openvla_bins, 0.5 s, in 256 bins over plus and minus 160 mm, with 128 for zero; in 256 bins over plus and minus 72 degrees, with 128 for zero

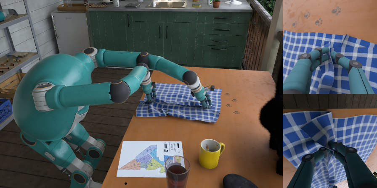R 64 31 1415, 27 67 69, 18 -74 64, 0, tips 0 -4 145, 12 3 147, -12 4 147. L 368 61 1353, 54 61 58, -14 75 -65, 3, tips 0 10 145, 12 -10 146, -12 -10 146. Camera 783, -4 -86 -50

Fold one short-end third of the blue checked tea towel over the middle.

128 128 128 128 128 128 0 128 128 128 128 128 128 128 128 128 128 130 126 127 128 128 0 128 122 128 128 135 128 128 135 128
